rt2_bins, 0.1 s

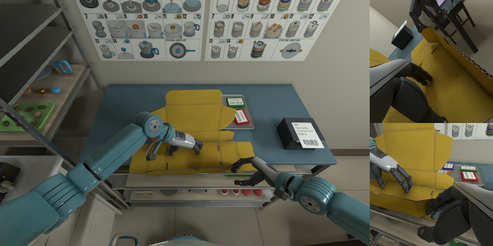R 342 -176 40, -2 68 -74, 100 3 0, 26, tips 16 26 124, 21 67 125, 4 68 126. L 444 2 16, 8 0 -100, -10 100 -1, 90, tips 14 6 124, 21 -99 125, 4 -99 125. Base. Head 0 52. Camera 115 0 621, 62 0 -79, 0 -100 0

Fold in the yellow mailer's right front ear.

0 133 133 129 133 128 128 185 128 128 128 128 128 128 128 128 128 128 128 128 128 128 128 16 129 129 127 128 128 128 128 128 128 128 128 128 128 128
